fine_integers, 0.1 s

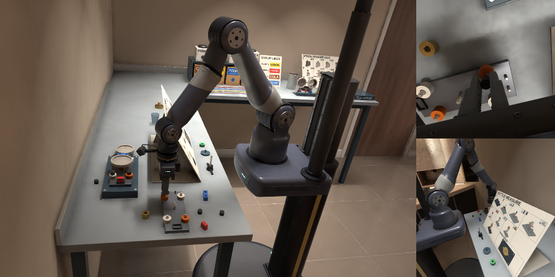R 463 114 54, 0 0 -100, 0 -100 0, 15. Base. Camera 554 989 676, -22 -88 -43, -98 19 11
46339,11427,5379,-31399,-74,-52,1499,0,0,0

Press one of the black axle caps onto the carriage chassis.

46402,11382,5249,-31392,-75,-69,879,8,-10,-3
